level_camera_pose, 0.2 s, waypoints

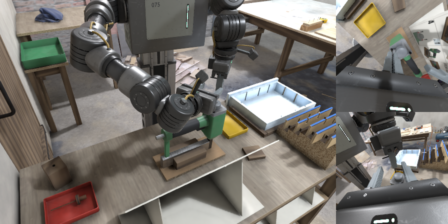R 134 380 606, 55 17 82, 83 1 -56, 51. L 177 420 666, 0 100 0, -36 0 -93, 3. Base. Camera 687, 0 61 79, 100 -1 0
R534595401555517582583501444051 L544605417500600500464500407003 B500500500

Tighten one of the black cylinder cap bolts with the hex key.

R533595402 L544604417500600500495500400000
